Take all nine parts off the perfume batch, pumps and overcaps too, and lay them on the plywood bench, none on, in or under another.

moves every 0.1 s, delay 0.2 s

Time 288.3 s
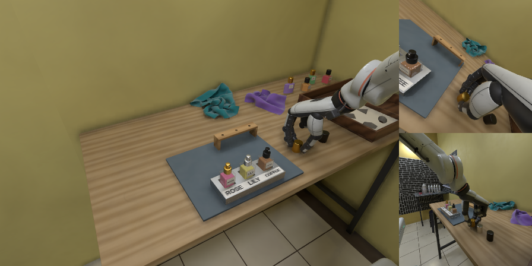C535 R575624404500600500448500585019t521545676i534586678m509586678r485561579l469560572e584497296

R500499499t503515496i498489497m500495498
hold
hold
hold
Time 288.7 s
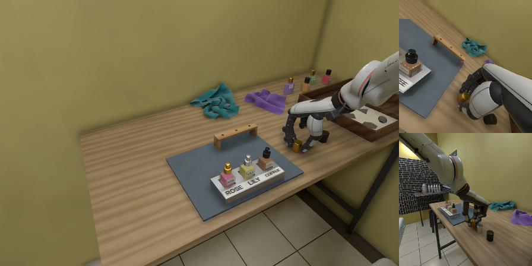C535 R575624404500600500448500585019t521545676i534586678m509586678r485561579l469560572e584497296

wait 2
Rt502508498i499494498m500497499
Rt500501500i500499500m500499500
Rt500499500i500501500m500501500
Rt500499500i500502500m500502500
Rt500498500i500502500m500502500
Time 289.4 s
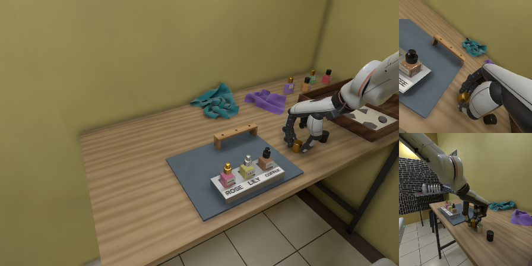C535 R575624404500600500448500585020t521545676i534587679m509586678r485561579l469560572e584497296

Rt500498500i500502500m500503500
Rt500492500i499509500m500509500r500499502l500499502
Rt501490500i499511499m500512499r500499505l501497507
Rt501493500m500509500r500498505l501498504
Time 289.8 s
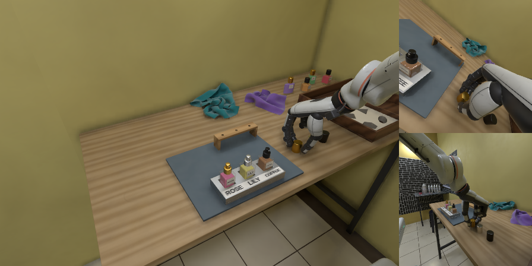C535 R575624404500600500448500585025t521542676i535589679m509589678r485561579l469560572e584497296

Rr500498509l501498507
Rl501499506
Rr500501505
Rr500500503
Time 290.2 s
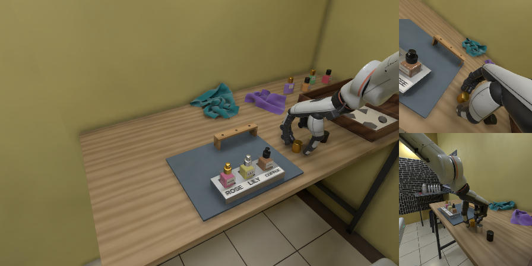C535 R575624404500600500448500585045t521533676i534600678m509600678r486558586l469557579e584497296

Rl501500502
hold
Rr500499501
hold
R500497499t500499500
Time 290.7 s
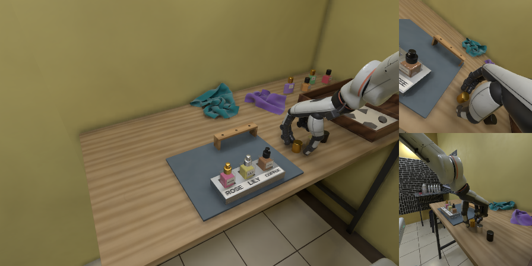C535 R575624404500600500448500585046t521533676i534600678m509600678r486558593l470556585e584497296

R500492499
R501486500t500498500i500502500m500502500
R501479500
R500475499t500498500i500502500m500502500
R499475498
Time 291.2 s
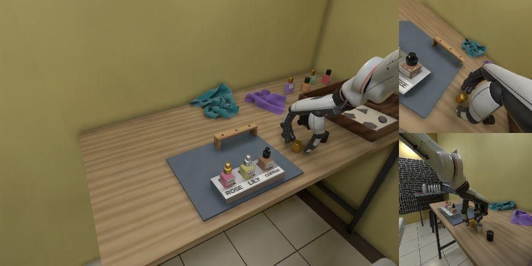C535 R575621404500600500448500585047t521532676i534601678m509601678r486557594l470556585e584497294

R497476497t500496500i500503500m500503500
R494478495
R492479492t500495500i500505500m500505500
R489479490
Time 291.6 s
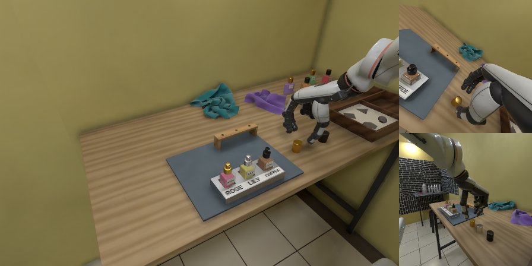C535 R574610403500600500448500586052t521530676i534603678m509603678r486557594l470556585e583496287

R490482490t500496500i500504500m500504500
R492487493
R495493495
R497497498
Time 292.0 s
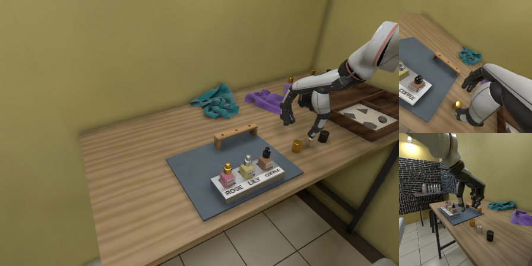C535 R570602400500600501448500586062t521525676i534608678m509608678r486557594l470556585e582495279

hold
hold
hold
Ri500501501m500499500
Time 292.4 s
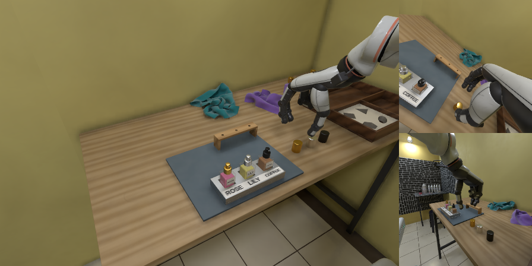C535 R569600399500600500448500586065t521523676i534610678m509610678r486557594l470556585e582495278

Rt500492502i498510502m499489496
Rt500479502i494524502m498468474
Rt501472501i492527500m499457448
Rt501472497i492522497m501468443
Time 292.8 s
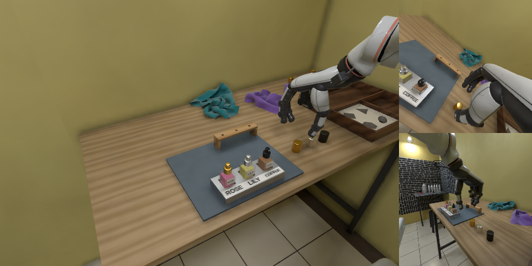C535 R569600399500600500448500585070t521518678i532617680m508601675r486557594l470556585e582495278

Rt500482497i493514496m502487459
Ri496508497m501499483
Rm500500493
Rm500500497
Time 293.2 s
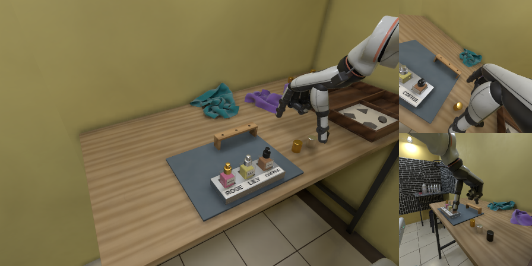C535 R569600399500600500448500586097t521485675i522646677m509561610r486557594l470556585e582495278

R500499499t500507502i500490502
R498498497t500512501i500484502
R495497495500501500500t500515501i500483501
R492496492500502500500t500511500i500488500
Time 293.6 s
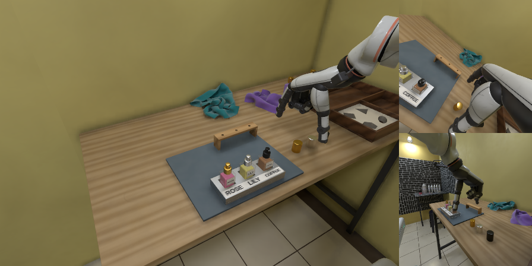C535 R569600399500600500448500586091t521489676i521641677m509562606r486557594l470556585e582495278

R490494491t500511500i500488500
R489493490500501500500t500512500i500487500
R490494490500502500500t500511500i500488500
R489494491t500510500i500488500
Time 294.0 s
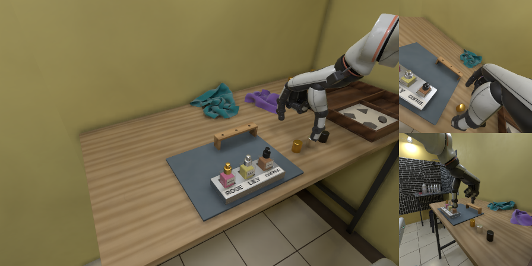C535 R565598395500600500450500587065t521506677i521622678m509562606r486557594l470556585e581495274

R489495491499501500500t500510500i500488500
R490495492499501500500t500510500i500488500
R489496491500501500500t500510500i500488500
R488497491t500510500i500495500
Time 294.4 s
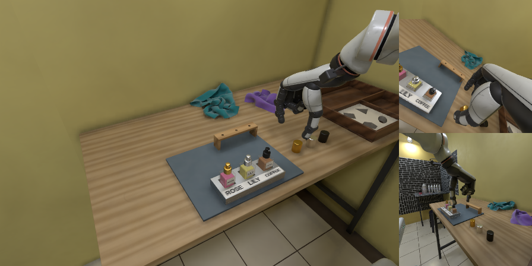C535 R560596391500600500452500588043t521519677i522606678m509562606r486557594l470556585e582496268

R488498491t500511500i499495500
R489498492t500500499i499498500
R489499491t501504499i501491499m500500498r500500499l500500498
R489500491t500503500i500498500m500501500r500500501l500499500
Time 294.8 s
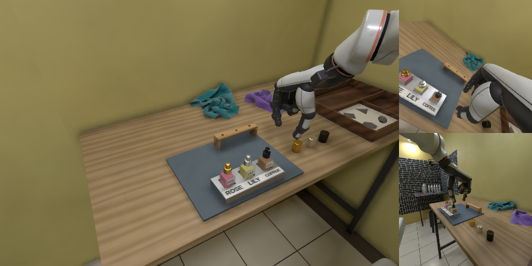C535 R555595388500600500453500588026t521532677i521598678m509562605r486557594l470556585e582496264

R488500491m500500501r500500501
R488499491t500503500l500500501
R488500490t500503499i500496499m499500500r500500499l500500499
R488500490t500502500i500501500m500501500r500500499l501500500
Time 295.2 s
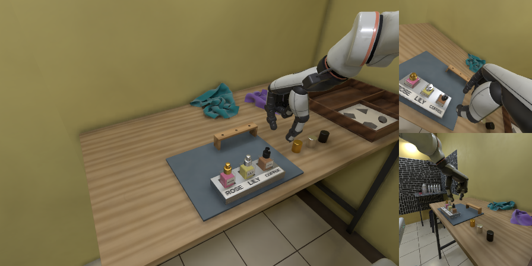C535 R550595384500600500453500588022t521535677i522595678m509562605r486557594l470555585e584497260

R488500491i500501500l501500500
R489501492m500500501
R491502493
R493505494
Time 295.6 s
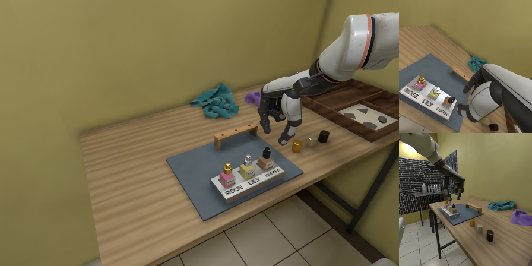C535 R544595380500600500453500588021t522537676i522596678m509562605r486557593l470555585e586498258

R495508495
R498512497
R499512499
R500510499
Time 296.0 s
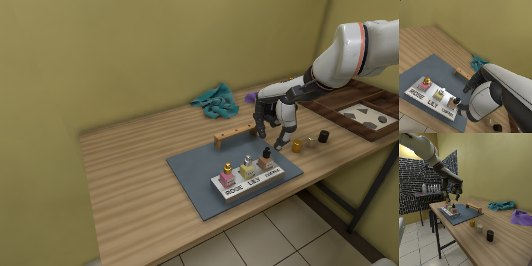C535 R541598378500600500453500588020t522537676i522596678m509562606r486557593l470555585e587498257

R501506500
R501503500
hold
hold
